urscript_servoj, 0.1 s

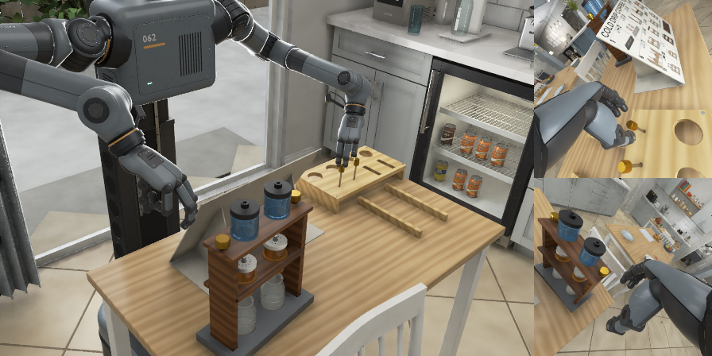R joints 40 101 -46 129 79 -42 26, 531 -285 372, 0 0 -100, 91 41 0, 73, tips 17 2 123, 28 91 124, 6 92 124, -13 40 66. L joints -33 53 20 112 90 -68 -64, 340 452 158, 0 0 -100, -59 80 0, 39, tips 17 -19 124, 26 -74 125, 6 -74 124, -13 -40 67. Torso joints 738. Base. Camera 1259 -703 937, -64 58 -51, 66 75 3
servoj([0.6953, 1.7625, -0.7999, 2.2583, 1.3797, -0.7370, 0.4591]) # right
rq_move(61) # right
set_thumb([0.017, 0.002, 0.123]) # right
set_index([0.028, 0.091, 0.124]) # right
set_middle([0.006, 0.092, 0.124]) # right
set_ring([-0.013, 0.040, 0.066]) # right
servoj([-0.5779, 0.9234, 0.3440, 1.9620, 1.5710, -1.1840, -1.1120]) # left
rq_move(152) # left
set_thumb([0.017, -0.019, 0.124]) # left
set_index([0.026, -0.074, 0.125]) # left
set_middle([0.006, -0.074, 0.124]) # left
set_ring([-0.013, -0.040, 0.067]) # left
set_torso([0.738])
set_base([0.000, 0.000, 0.0000])

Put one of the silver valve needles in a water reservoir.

rq_move(62) # right
set_thumb([0.016, 0.002, 0.123]) # right
servoj([-0.5623, 0.9118, 0.3133, 1.9310, 1.5581, -1.1690, -1.1365]) # left
rq_move(151) # left
set_thumb([0.017, -0.020, 0.124]) # left
set_base([0.000, 0.000, -0.0001])
